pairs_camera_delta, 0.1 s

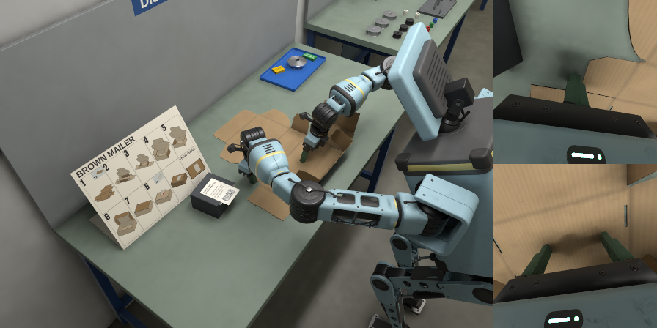R 251 -46 1552, -13 61 78, 61 -57 54, 94. L 25 61 1459, 1 70 71, 60 -57 55, 0. Base. Camera 1102, -2 -70 -72

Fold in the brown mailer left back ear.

R: position x=+1 y=+11 z=+11 rotation rx=-0.3 ry=+0.4 rz=-0.4 grip=+1 | L: position x=-2 y=+4 z=+3 rotation rx=-0.1 ry=+0.2 rz=+0.0 grip=+1 | base forward=+0 left=+0 turn_left=+0.0
